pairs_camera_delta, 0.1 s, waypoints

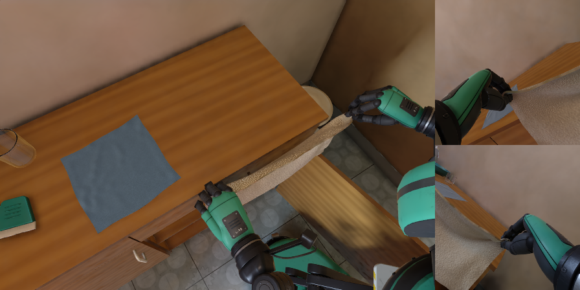R 340 -78 689, -52 4 86, -64 -68 -36, 0, tips 16 38 125, 22 53 126, 5 50 125, -12 47 122, -28 49 109. L 0 108 603, -31 -14 94, 41 87 27, 0, tips 15 -44 123, 20 -56 125, 4 -54 125, -13 -50 122, -28 -52 109. Camera 1518, -1 -44 -90

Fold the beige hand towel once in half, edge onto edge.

R: position x=-33 y=-46 z=+20 rotation rx=-1.2 ry=+4.0 rz=+2.7 thumb thumb_x=+3 thumb_y=+37 thumb_z=-18 index index_x=-4 index_y=-22 index_z=-10 middle middle_x=+0 middle_y=-8 middle_z=-4 ring ring_x=+0 ring_y=+1 ring_z=+0 little little_x=+0 little_y=+0 little_z=+0 | L: position x=-33 y=-47 z=+20 rotation rx=+1.0 ry=-0.5 rz=+0.3 thumb thumb_x=+3 thumb_y=-25 thumb_z=-13 index index_x=+0 index_y=+17 index_z=-7 middle middle_x=+0 middle_y=+6 middle_z=-4 ring ring_x=+0 ring_y=-1 ring_z=+0 little little_x=+0 little_y=+0 little_z=+0
